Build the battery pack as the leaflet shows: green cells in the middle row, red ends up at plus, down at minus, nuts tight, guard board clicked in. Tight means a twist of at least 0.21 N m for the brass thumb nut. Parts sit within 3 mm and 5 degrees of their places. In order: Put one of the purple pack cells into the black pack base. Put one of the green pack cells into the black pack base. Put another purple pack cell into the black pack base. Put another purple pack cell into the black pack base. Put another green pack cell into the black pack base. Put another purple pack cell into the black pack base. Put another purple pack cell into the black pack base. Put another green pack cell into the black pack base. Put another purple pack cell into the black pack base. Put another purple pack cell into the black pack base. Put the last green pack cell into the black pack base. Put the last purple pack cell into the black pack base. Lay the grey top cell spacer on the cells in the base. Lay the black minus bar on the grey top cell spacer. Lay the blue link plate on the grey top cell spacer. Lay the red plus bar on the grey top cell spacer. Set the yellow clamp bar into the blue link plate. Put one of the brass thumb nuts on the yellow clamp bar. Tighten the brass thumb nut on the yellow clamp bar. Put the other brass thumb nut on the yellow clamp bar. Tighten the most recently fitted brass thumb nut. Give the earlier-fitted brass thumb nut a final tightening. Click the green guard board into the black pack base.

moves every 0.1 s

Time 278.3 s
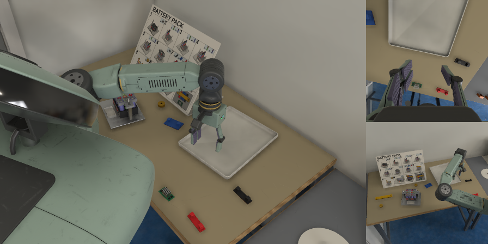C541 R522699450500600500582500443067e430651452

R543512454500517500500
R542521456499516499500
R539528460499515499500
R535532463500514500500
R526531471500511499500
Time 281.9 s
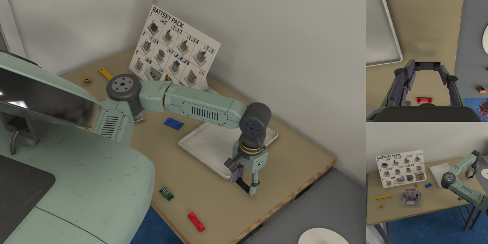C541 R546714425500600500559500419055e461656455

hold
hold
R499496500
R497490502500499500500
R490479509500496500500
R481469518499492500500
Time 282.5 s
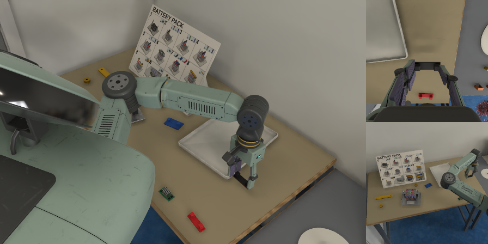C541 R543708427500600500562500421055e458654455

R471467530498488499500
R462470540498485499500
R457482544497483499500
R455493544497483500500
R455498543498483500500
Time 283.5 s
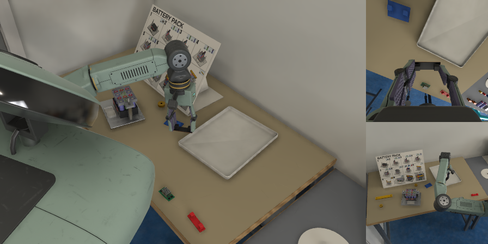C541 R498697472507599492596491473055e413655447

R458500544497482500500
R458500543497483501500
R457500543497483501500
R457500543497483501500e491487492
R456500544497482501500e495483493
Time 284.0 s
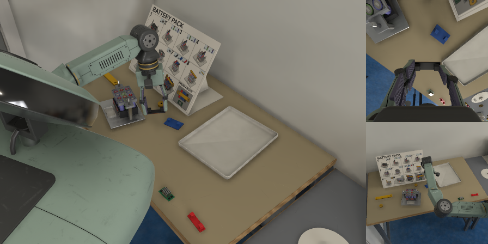C541 R475697495509599487599491506055e404655443

R455499545498482501500
R457500543498483501500
R459501543497483502500
R465502537497485502500
R471503530498488502500
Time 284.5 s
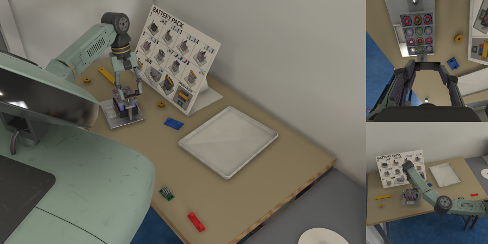C541 R452697517512598484593494536055e408653445

R482508519499493501500
R493513509500497501500
R499513503
R501509501
R500505500
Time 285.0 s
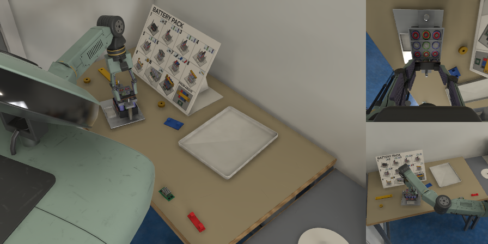C541 R449702520512598484591495541055e410656446

hold
hold
hold
R501502500
R501504500
R500505500
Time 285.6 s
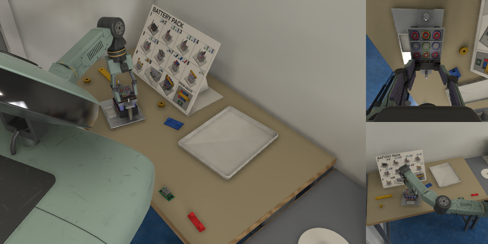C541 R449704520512598484591495540055e410657446

R499504500
hold
R498501501
R497500501501500500500
R498500500502500501500
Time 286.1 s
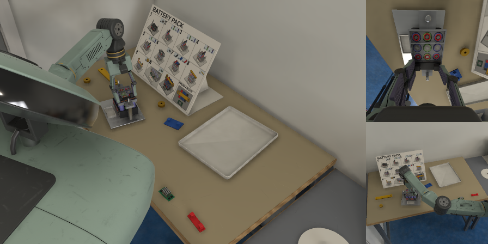C541 R448705521512598485591495540055e409657446

R500500499505500504500
R502501499508500506500
R502502498510500507500
R502502497509500507500
R502502498505500504500
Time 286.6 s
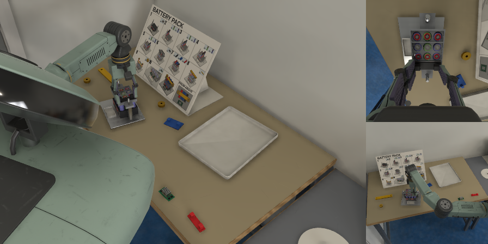C541 R449705520501600499592500540055e404654442

hold
hold
R501501500
hold
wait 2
R500501500500500500500
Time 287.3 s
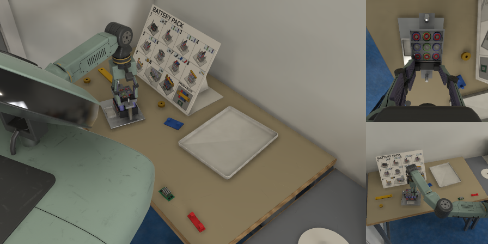C541 R449706520500600500592500540055e404654442

R501500500500500500514
R501500500500500500510
hold
hold
hold
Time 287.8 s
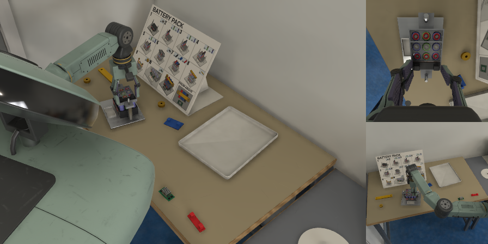C541 R449706520500600500592500540065e404654442

R499495500
R499488500
R499482500
R501480500500501500503
R507486499500504500500
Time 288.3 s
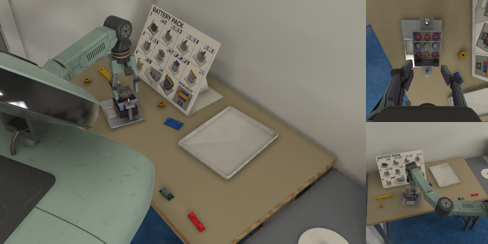C541 R449699520500600500592500540065e405651442

R515494496500509500500
R531501492500519500500
R546505489500529500500
R557514486500536500500
R561523484500538500500
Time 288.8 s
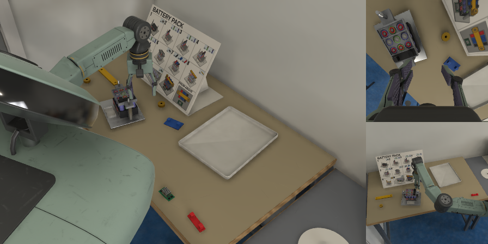C541 R468700515500600500600500500068e412652446

R560530485500538500500
R554534487500535500500
R541533490500526500500
R525528494500516499500
R511518498500508499500
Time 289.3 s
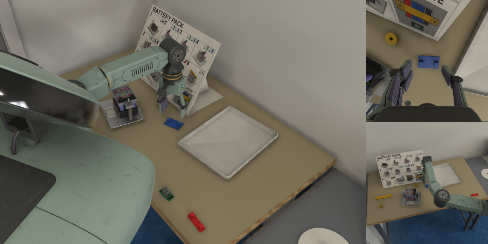C541 R493717509500600499585500447068e424661452

R503510500
R501504500
hold
hold
hold
R500502500
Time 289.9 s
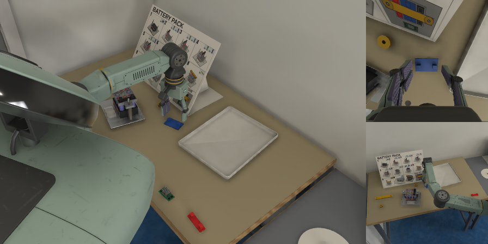C541 R493719509500600500584500446068e424662452

R500506500
R500510500500501500500
R499512500
R499511500
R500508500
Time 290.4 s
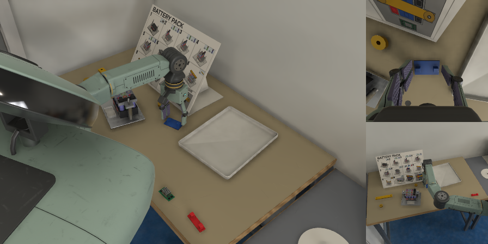C541 R493724509500600500584500446068e423664453

R500504500
R500502500
hold
R500500500500500500460
R500500500500500500460
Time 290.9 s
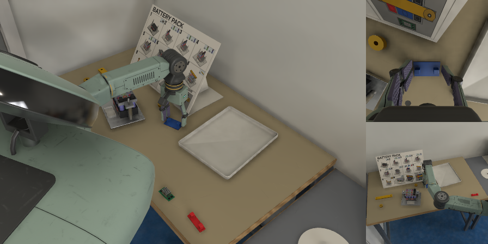C541 R493725509500600500584500446066e423665453

R500500500500500500460
R500500500500500500460
R500500500500500500460
R500500500500500500490
R500500500500500500490
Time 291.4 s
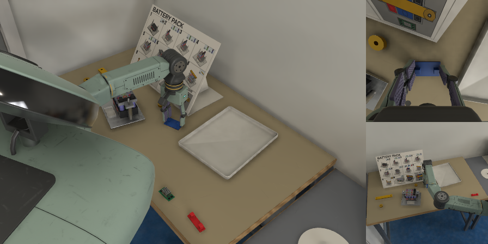C541 R493725509500600500584500446055e423665453

R500500500500500500490
R500497500
R500492500
R500485500
R500479500
R500479500
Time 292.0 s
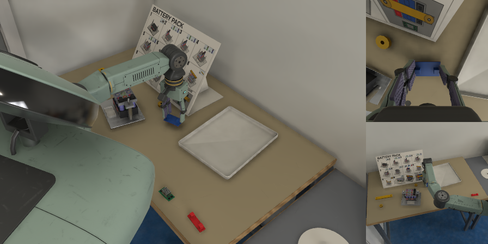C541 R493719509500600500584500446055e423662452

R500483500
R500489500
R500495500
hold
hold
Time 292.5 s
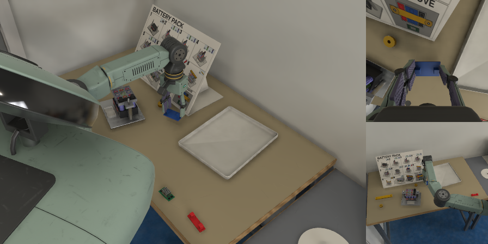C541 R493714509500600500584500446055e424659452

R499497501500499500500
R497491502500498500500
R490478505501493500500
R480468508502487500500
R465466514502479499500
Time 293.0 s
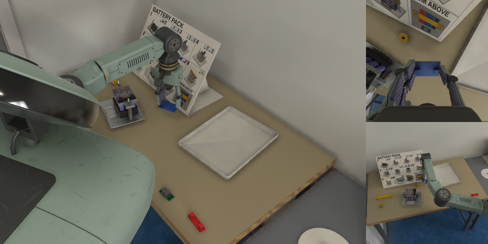C541 R487704512500600502591501458055e422655451

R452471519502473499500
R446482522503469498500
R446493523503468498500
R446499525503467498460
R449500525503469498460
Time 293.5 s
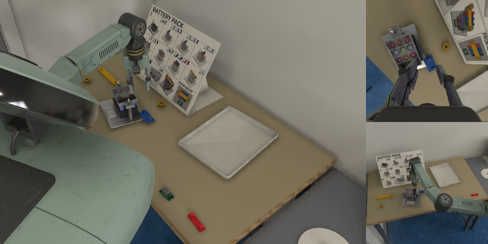C541 R459697524501600507599497515042e410651445

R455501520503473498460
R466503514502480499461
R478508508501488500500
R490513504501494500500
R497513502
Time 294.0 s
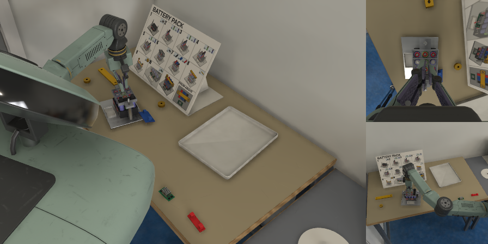C541 R445701529501600510591495541001e405652443

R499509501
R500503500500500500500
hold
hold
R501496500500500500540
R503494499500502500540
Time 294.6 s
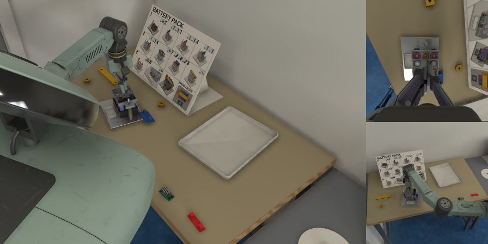C541 R445702530501600510591495541000e405653443

R511494495500507501540
R523498490499514502540
R539500483498523502540
R552501478497530502540
R559506475496534503540
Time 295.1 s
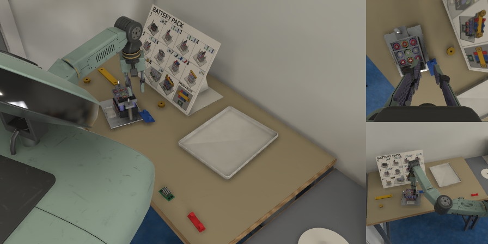C541 R461701523501600507599498510035e409652445

R562512474496536503533
R559522475496535502500
R555529476497533501500
R542532482497525500500
R526529489498515500500
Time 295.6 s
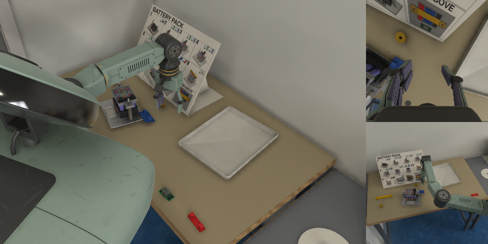C541 R490713511500600501588501452068e422658452

R512520495499508499500
R503511498
R500504500
hold
hold
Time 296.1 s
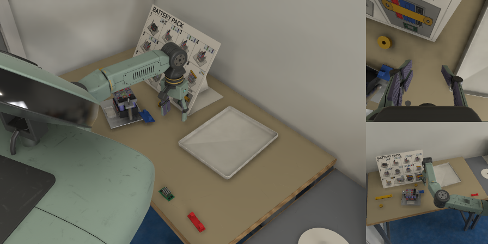C541 R494719509500600500584500446068e423661452

hold
R499500500
hold
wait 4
R499500501
R499500502500499501500
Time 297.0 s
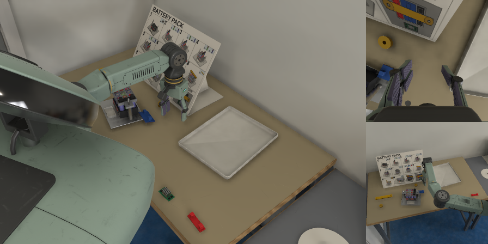C541 R493719510500600500584500446068e423661452

hold
hold
hold
R500500501
R500500502
R500499502
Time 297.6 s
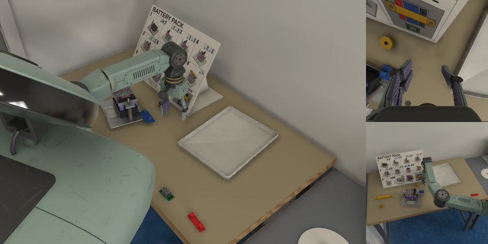C541 R493719511500600500585500447068e424661453

R499499502500501500500
hold
hold
hold
R501501498
R501501497
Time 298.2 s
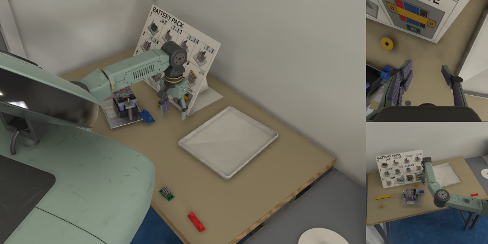C541 R493719511500600500584500446068e424661453

R500500496
R500500496
hold
R501500499
hold
hold
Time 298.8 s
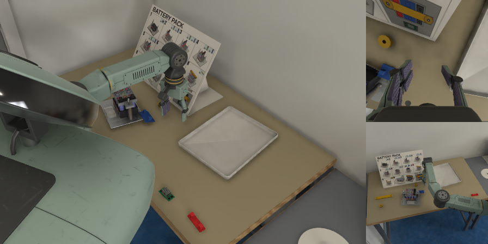C541 R493719509500600500584500446068e423661452

hold
hold
hold
R500500501
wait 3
R500500499
hold
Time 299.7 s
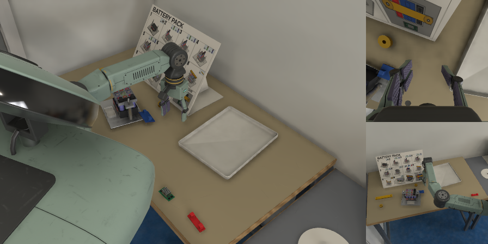C541 R493719509500600500584500446068e423661452

R501500499
R501500499500499499500
hold
R500500500500500500500
hold
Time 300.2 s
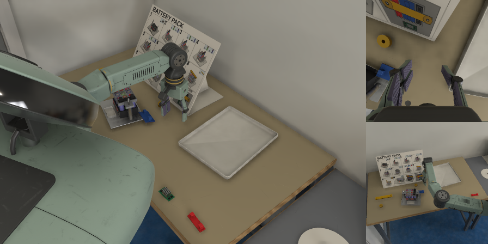C541 R494719509500600500584500446068e423661452

hold
R500496499
R501490496
R505476485500502500500
R510464473500503500500
